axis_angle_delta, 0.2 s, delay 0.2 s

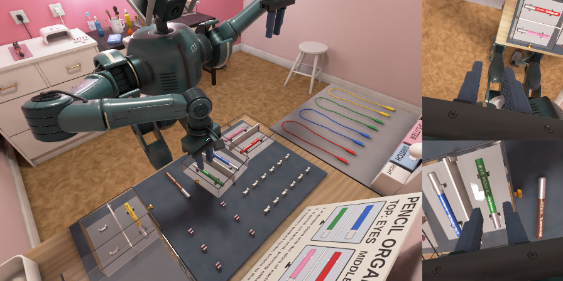R 417 -143 92, 6 1 -100, 12 -99 0, 28. L 323 236 354, 0 0 -100, 0 -100 0, 28. Base. Camera 761 -393 599, -56 45 -70, 65 76 -3

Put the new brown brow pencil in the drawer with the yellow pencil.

right position: -0.7 -6.9 1.8; rotation: 0.06 -0.91 -0.42 9.9
left position: 0.0 0.0 0.0
base: 0.0 0.0 0.0
